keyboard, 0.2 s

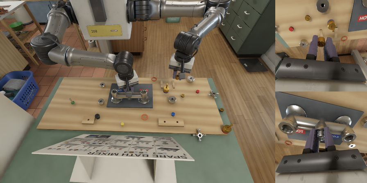R -71 531 434, 0 100 0, -94 0 -33, 18. L 173 475 472, 0 100 0, -92 0 39, 19. Base. Camera 1485, -4 78 62, 100 5 0

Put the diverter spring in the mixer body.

R> z18 L> x5
